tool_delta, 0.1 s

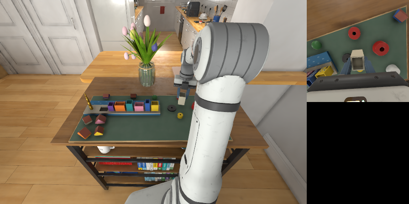R 163 461 562, 0 100 0, 98 0 -21, 35. Base. Head -15 42. Camera 553, 0 67 74, 100 0 0

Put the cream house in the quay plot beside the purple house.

R486455470500500479490 B500500500
